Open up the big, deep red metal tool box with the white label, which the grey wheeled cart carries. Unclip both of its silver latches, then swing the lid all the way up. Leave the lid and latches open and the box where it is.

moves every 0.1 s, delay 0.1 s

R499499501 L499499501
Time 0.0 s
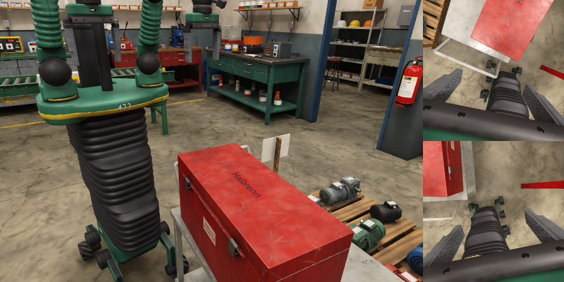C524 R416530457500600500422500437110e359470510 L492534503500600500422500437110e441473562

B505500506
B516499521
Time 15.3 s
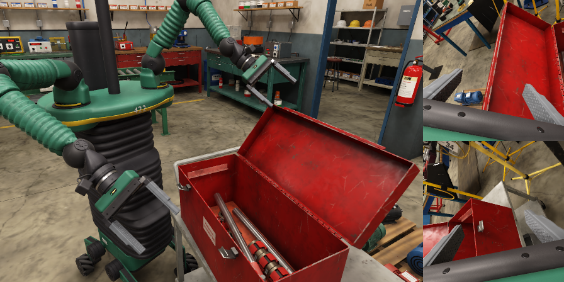C524 R470613374574557464433567468110e358533425 L564562491571555456430564467110e474481571

hold
hold
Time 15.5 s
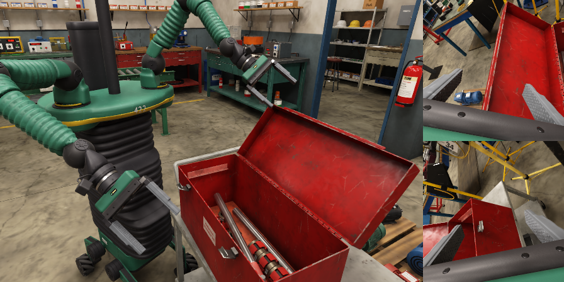C524 R470613374574557464433567468110e358533425 L564562491571555456430564467110e474481571

hold
L499499502
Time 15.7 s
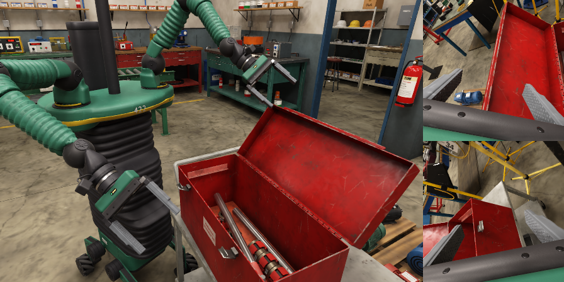C524 R470613374574557464433567468110e358533425 L564562491571555456430564467110e474481571

hold
hold
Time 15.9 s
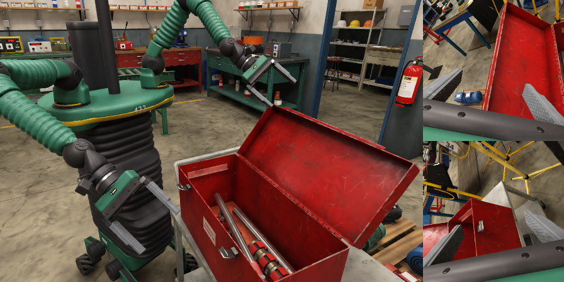C524 R470613374574557464433567468110e358533425 L564562491571555456430564467110e474481571

hold
hold
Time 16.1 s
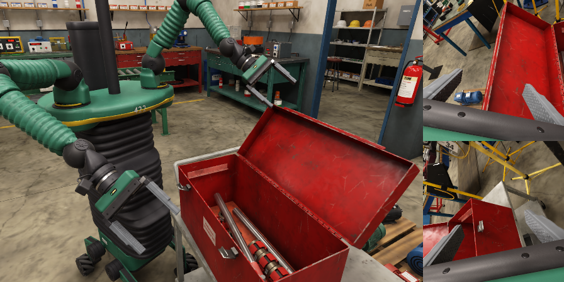C524 R470613374574557464433567468110e358533425 L564562491571555456430564467110e474481571

done
